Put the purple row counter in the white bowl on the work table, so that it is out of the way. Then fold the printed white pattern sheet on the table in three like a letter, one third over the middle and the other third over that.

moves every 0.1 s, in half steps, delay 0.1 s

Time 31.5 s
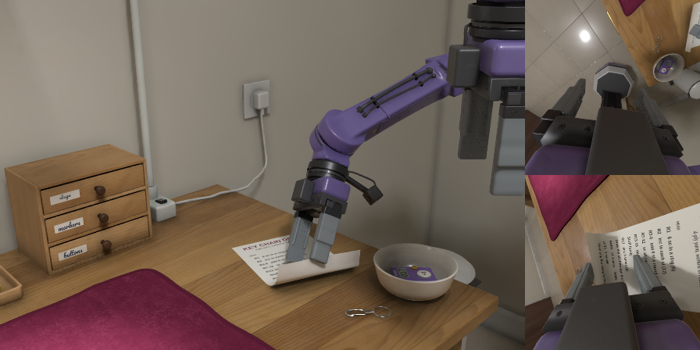C520 R516614459472578443459544580073e605543517 L556551387500600500503500600094e615485329

R497506505488500492500
R494504511477502486497
R492504515467502481500
R492504518463502479495
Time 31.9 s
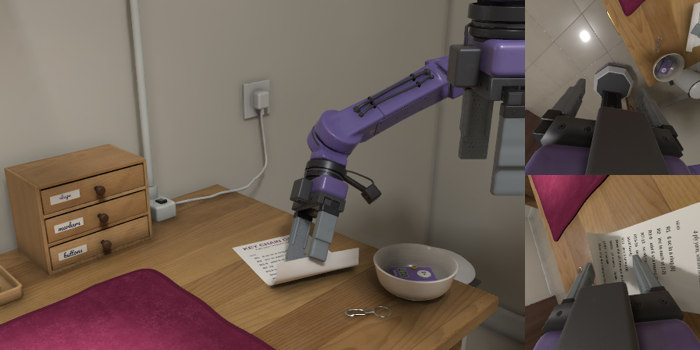C520 R515613460475574438461551577069e605546516 L556551387500600500504500600094e615485329

R489508520463502479500
R490508519463502479494
R489514520467502481500
R489514518471502482493
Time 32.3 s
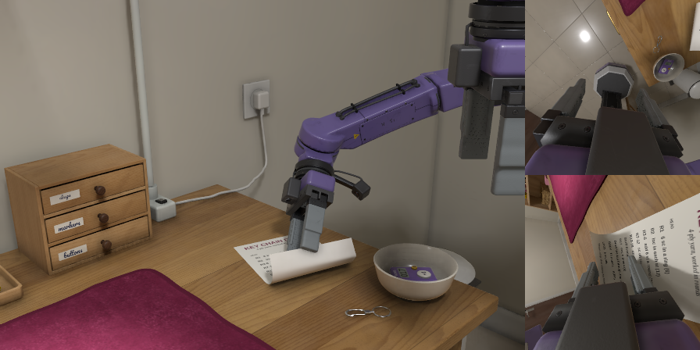C520 R514613462482564425469568566056e603551514 L556551387500600500503500600094e615485329

R488518516478502484500
R489518512481504487493
R491520511486504491500
R494518508491502492494
